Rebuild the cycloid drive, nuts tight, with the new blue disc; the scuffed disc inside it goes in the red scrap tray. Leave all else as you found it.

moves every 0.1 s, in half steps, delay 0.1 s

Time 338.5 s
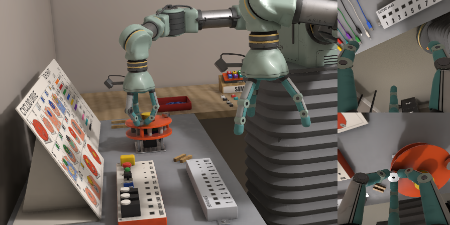C514 R478602639500600500570500572018t500483645i515509645m486509645e504535704 L549575522500600500480500598142t500582647i571459647m429459647e619529519

R501500503500652500500
R501500503500652500500t500514493m515486490
R501500503500652500500
R501500503500652500500
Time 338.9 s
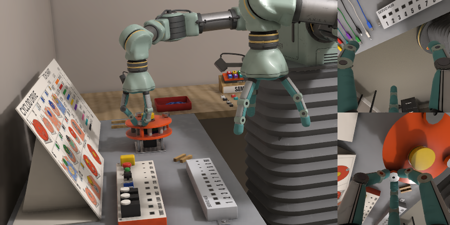C514 R478602639500600500600500496018t500483646i515509645m486509645e504539705 L549575522500600500480500598142t500582647i571459647m429459647e619528519

R501500503500652500500
R501500503500650500500
R501500503500650500500
R501500503500650500500
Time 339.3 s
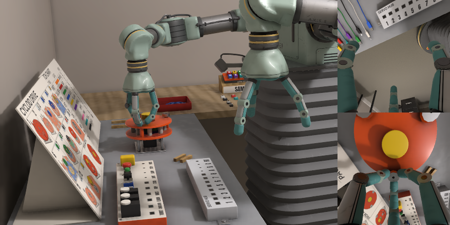C514 R478602639500600500564500423018t500483646i515509645m486509645e505543704 L549575522500600500480500598142t500582647i571459647m429459647e619528519

R501500503500652500500e505538489
R501500503500652500500
R503500504500644500500
R503498504500606500500
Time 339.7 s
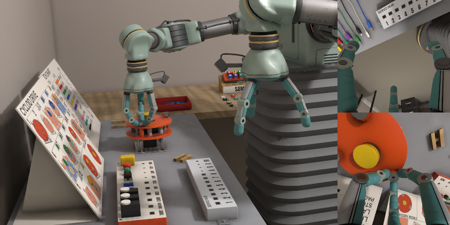C514 R477602639500600500487500401018t500483646i515508645m486508645e505549704 L549575522500600500480500598142t500582647i571459647m429459647e619529519

hold
hold
hold
hold
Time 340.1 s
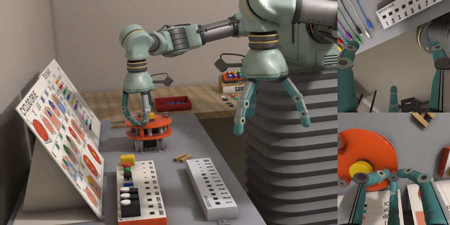C514 R477602639500600500444500417018t500483646i515509645m486508645e506551703 L549575522500600500480500598142t500582647i571459647m429459647e619529519

hold
R503494504t500508497i491495496m508492496
R503490504500492500500t500499500i499500500m501500500
R503490504500454500500t500498500i501501500m499501500
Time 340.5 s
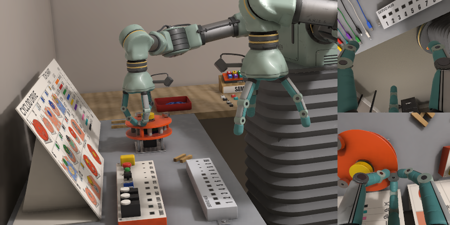C514 R477602639500600500444500417018t500483646i515509645m486509646e506551703 L549575522500600500480500598142t500582647i571459647m429459647e619529519

R501490503500408500500t500497500i502501500m498501500
R501492503499370502500t500497500i503501499m498501499
R501494503500354500500m498501499
R501496503500348500500
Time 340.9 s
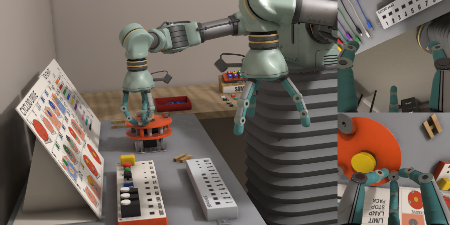C514 R477601639500600500479500402024t500479646i517510646m483510646e505548704 L549575522500600500480500598142t500582647i571459647m429459647e619529519

R502498501500346500500t500499500i502501500m497501500
R502498501500346500500t500498500i502501501m497501501e499478497
R504498502500346500500
R503498504500346500500m498501501
